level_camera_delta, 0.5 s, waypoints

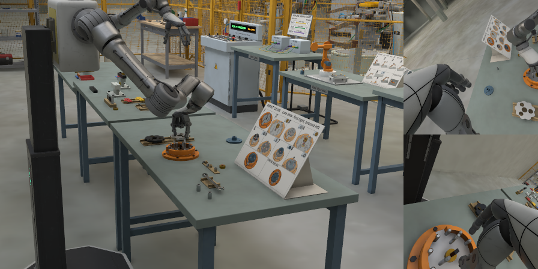R -84 644 2215, -3 100 1, -78 -3 63, 28, tips 14 20 134, 17 82 136, 7 48 79, -11 44 71. L -129 276 2574, 0 100 0, -89 0 46, 104, tips 9 10 133, 25 -112 135, 6 -113 135, -11 -113 131. Base. Camera 743, 0 28 96, 100 -2 0

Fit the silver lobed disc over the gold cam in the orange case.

R498490560499520499529t496479499i500522499m500499501r500500499 L500500500 B500500500
